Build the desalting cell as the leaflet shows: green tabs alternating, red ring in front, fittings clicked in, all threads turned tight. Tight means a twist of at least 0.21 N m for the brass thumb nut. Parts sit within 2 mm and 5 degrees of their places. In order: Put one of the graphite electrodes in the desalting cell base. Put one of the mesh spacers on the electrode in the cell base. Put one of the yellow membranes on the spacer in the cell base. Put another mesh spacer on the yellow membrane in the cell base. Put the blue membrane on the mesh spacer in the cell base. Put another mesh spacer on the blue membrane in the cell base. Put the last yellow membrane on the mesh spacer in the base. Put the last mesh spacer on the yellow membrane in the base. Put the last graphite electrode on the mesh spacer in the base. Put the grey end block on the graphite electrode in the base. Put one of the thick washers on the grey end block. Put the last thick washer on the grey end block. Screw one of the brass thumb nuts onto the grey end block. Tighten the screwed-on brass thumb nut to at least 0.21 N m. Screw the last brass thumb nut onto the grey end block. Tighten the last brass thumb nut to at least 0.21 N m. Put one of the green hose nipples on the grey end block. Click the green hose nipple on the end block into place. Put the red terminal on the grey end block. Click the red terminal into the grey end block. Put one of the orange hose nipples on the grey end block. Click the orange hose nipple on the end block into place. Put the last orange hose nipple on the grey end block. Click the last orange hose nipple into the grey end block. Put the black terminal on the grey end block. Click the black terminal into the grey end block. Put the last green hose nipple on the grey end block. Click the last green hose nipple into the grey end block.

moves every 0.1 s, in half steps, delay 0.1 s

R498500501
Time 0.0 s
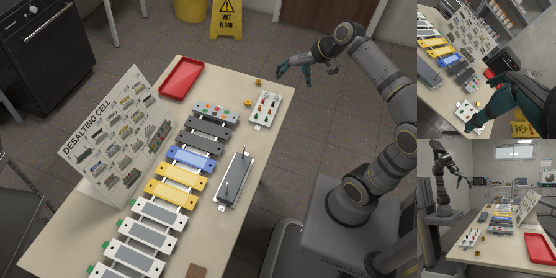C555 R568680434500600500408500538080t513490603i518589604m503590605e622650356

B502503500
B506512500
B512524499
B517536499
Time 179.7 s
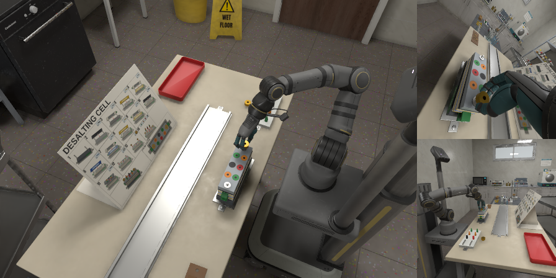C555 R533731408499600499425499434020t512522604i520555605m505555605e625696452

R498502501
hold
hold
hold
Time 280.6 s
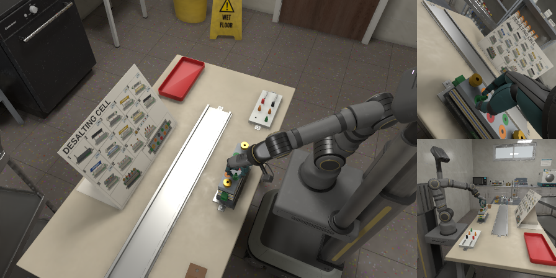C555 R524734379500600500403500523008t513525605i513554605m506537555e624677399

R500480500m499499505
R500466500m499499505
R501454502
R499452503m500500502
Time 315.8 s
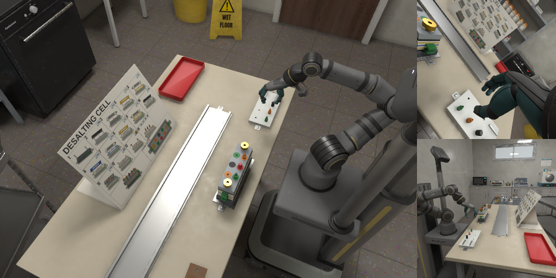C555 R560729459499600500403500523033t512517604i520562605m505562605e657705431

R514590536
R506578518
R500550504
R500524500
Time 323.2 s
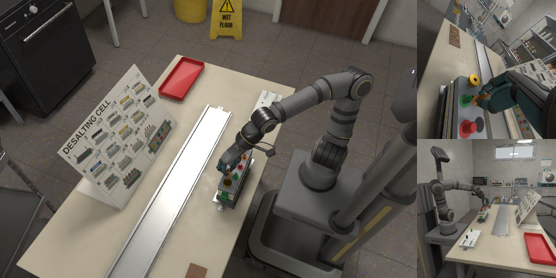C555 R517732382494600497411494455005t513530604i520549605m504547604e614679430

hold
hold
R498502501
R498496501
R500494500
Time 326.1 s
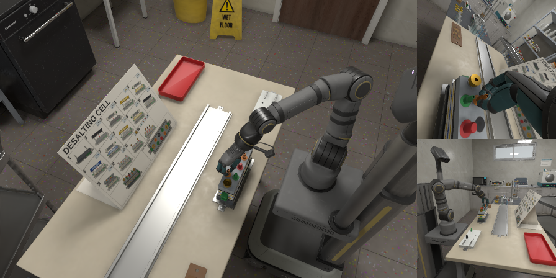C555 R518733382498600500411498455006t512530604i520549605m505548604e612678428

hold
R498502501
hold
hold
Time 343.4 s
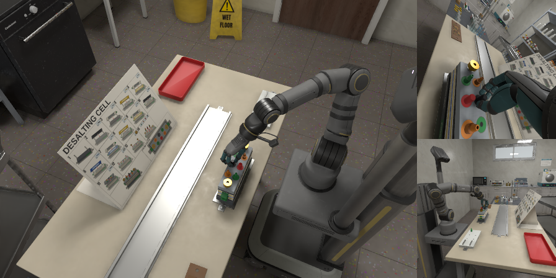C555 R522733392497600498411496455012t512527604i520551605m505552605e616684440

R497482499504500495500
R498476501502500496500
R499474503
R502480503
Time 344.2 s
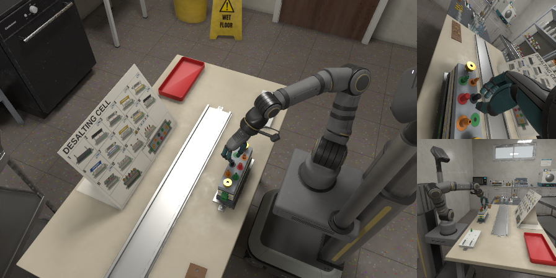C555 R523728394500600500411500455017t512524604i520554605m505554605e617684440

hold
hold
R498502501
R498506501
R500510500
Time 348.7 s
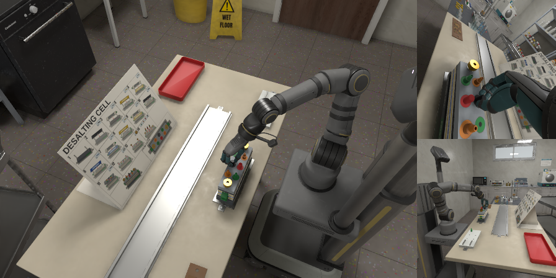C555 R521733392500600500411500455009t513527605i520550605m506549605e615683438

Rt500494499i500506500m500506500
R499498503t500489500i500511500m500512500
R500492504i500510500
R504470511500502500500e504508511
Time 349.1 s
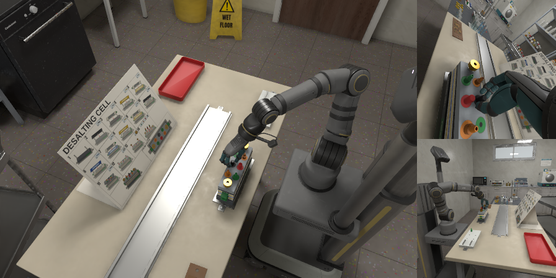C555 R521733392500600500411500455020t513522604i520556605m506555605e615683438

R513450522500504500500
R532454555500508500500
R552472588500512500500
R563490611499514498500
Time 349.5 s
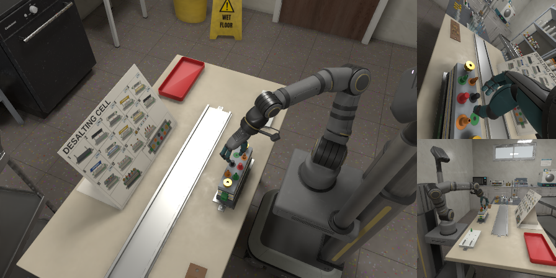C555 R524727395499600500410500457033t513516604i520562605m506562605e618685441

R569498617499514498500e586562536
R570500619502514499500e583564528
R570500619502514499500e580564518
R571500621502514499500e574560503
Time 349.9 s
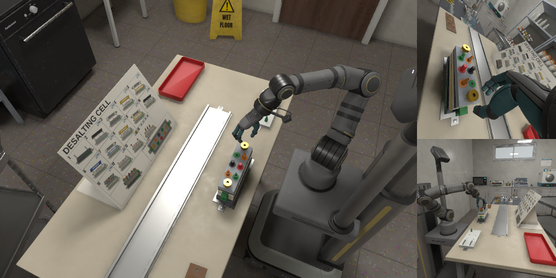C555 R533726412499600499407499464033t513516604i520562605m506562605e633695447

R568502620501514497500e568558497
R568504620501514497500e560554492
R567510618501516497500e554550489
R565526610502516499500e552544481
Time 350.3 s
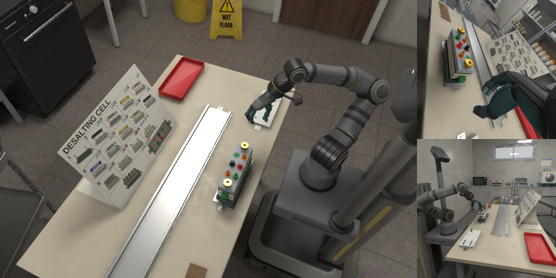C555 R547726435499600500404499473033t513516604i520562605m506562605e645706447

R559544600502518499500e550528463
R545570578502516499500e547510449
R532588558501516497500e539498447
R517590534499512498500e526500462
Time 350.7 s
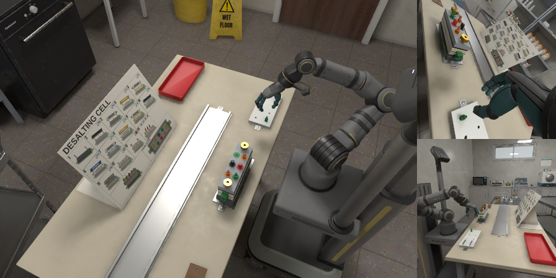C555 R556731451499600500402499481033t513516604i520562605m506562605e654712442

R507578517500508500500e519506477
R502550503
hold
hold
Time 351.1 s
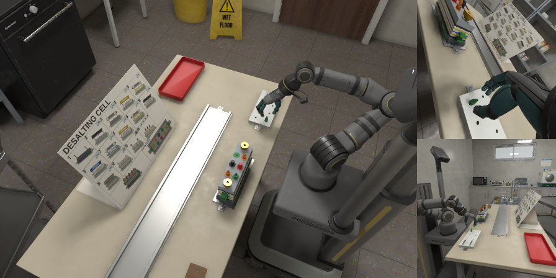C555 R560746457499600500401499488033t513516604i520562605m506562605e658712437

hold
R498500501
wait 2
R497518502t500506500i500495500m500495500
R496534500499502498500t500512500i500489500m500490500e499492494
R496540500t500512500i500488500m500489500e498486489
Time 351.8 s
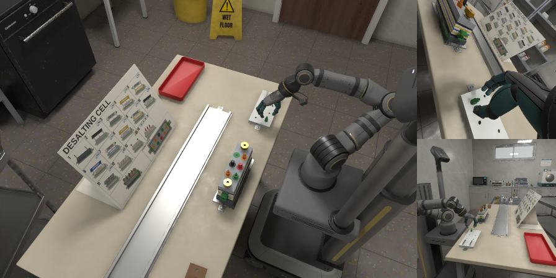C555 R560748457499600500401499488032t513517604i520562605m506561605e658713437

R497532499e497482488
R498520501t500503499i499498499m500498499
R498510501t499500500i500498500m500499500
Ri499500500m500501500
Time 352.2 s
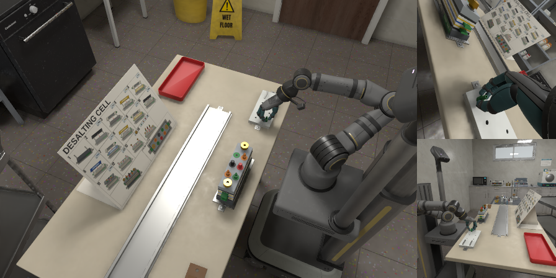C555 R559754457500600500401500489010t513528604i520550605m506551605e658710435

Rt500503499i500498500m500498500
Rt501508498i499496499m499496499
Rt500501500i500498500m500499500
Ri500499500m500501500
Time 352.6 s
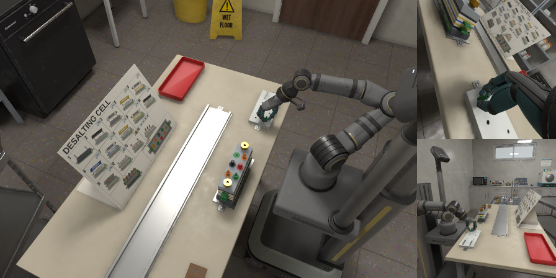C555 R559754457500600500401500489008t513529604i520550605m505550604e658710435

Rt500503499i500498499m500499500
R498496501t501508498i499496499m500497499
R498486501t501505498i500498499m500498499
R498458501500504500500t501505498i500497499m500498499
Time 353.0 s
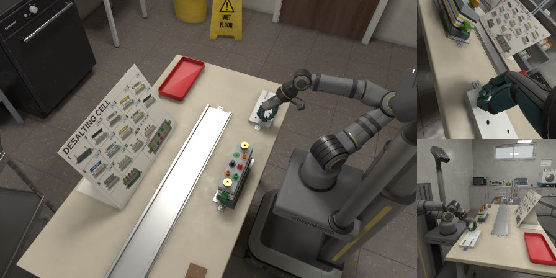C555 R559754457500600500401500489007t512529604i520549605m505550605e658710435

R500430500500512500500t501505499
R499408498500526500500
R494398494500538500500e493466469
R489402485500544500500t500506498i499496499m500497499e492474479
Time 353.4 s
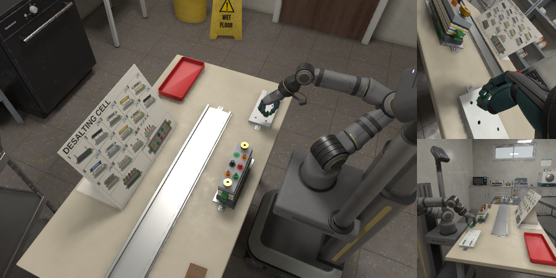C555 R559744457500600500400500495006t513530604i520549605m505550604e658707432

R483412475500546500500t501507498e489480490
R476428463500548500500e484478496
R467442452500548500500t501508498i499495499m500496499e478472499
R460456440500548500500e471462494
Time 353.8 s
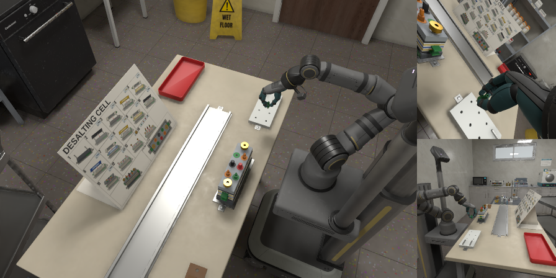C555 R557728453500600500403500522006t513530604i520549605m506549604e656702429

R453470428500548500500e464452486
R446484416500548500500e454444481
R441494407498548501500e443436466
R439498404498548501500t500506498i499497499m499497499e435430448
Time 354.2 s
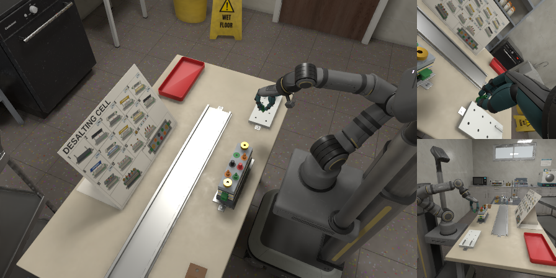C555 R550722441501600501413500549001t513533603i520546605m506548604e650694428

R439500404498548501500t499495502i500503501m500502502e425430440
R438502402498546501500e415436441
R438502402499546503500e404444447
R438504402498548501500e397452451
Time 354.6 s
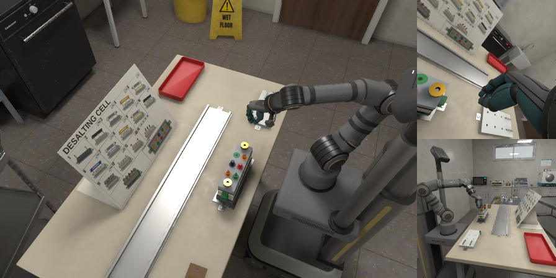C555 R540721424500600501431500572001t513533604i519547605m505547605e637682418

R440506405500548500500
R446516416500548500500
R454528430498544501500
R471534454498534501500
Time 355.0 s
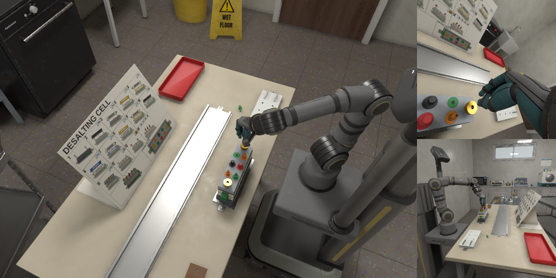C555 R529723408501600501454500589003t512531604i520548605m506548606e618675410

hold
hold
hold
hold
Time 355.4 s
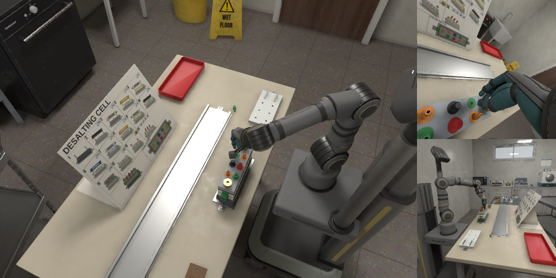C555 R526727402500600500468500595003t512531605i520548605m506548606e609674406

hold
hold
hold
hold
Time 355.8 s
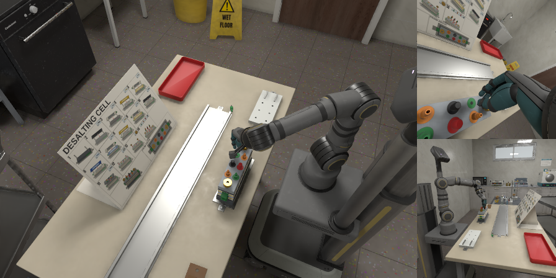C555 R526727402500600500468500595003t512531605i520548605m506548606e610674406

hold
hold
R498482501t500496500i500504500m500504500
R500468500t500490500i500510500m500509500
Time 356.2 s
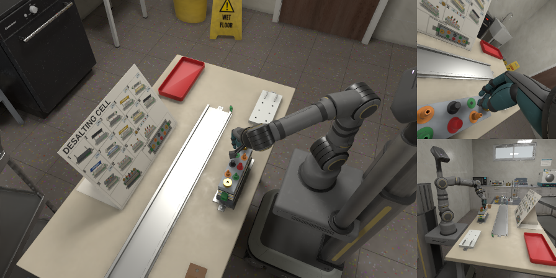C555 R526727402500600500468500595003t512531605i520548605m506548606e610674406

R501470502t500490500m500510500
R501482502m500507500
hold
hold
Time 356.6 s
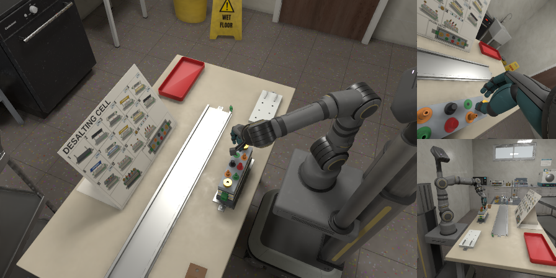C555 R526723402500600500468500595022t512522605i520557605m506557606e610674406

hold
Ri500501500
Rt500496501i500505501m499497498
Rt500487502i498515502m499486488
Rt500477500i496525500m499480474
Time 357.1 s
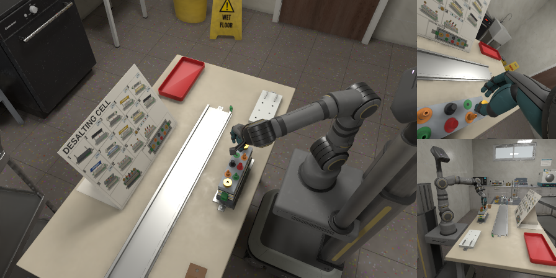C555 R526722401500600500468500595026t512519605i520560606m505557604e610674406

R499500503t501474498i495525497m500482466
Rt501480497i495517496m501493473
Rm501499484
Rt500495499m500500492
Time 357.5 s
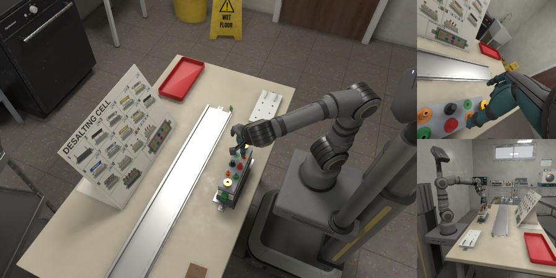C555 R526722402500600500468500595056t513493604i514587604m505537569e610674406

Rm500499495
hold
R499500505t500506501i500493501
R499498526500490500500t500511501i500486502
